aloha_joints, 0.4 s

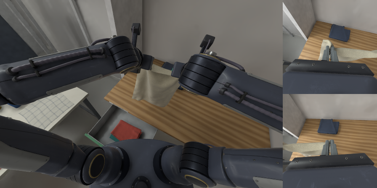R joints -62 -13 -10 118 -63 79 80, 367 -184 1286, 72 -27 -64, -35 -94 0, 4. L joints -9 7 44 106 -55 49 53, 431 -11 1286, 72 -26 -65, -35 -94 0, 4. Torso joints 589. Base. Head 0 55. Camera 43 -1 1592, 57 0 -82, 0 -100 0
[-0.155, 0.128, 0.768, 1.856, -0.956, 0.847, 0.926, 0.04, -1.080, -0.228, -0.172, 2.068, -1.105, 1.375, 1.391, 0.04, 0.589, 0.000, 0.000, 0.000, -0.001, 0.959]

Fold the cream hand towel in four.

[-0.153, 0.125, 0.767, 1.859, -0.956, 0.845, 0.927, 0.00, -1.080, -0.227, -0.171, 2.067, -1.105, 1.376, 1.392, 0.06, 0.589, 0.000, 0.000, 0.000, 0.001, 0.960]
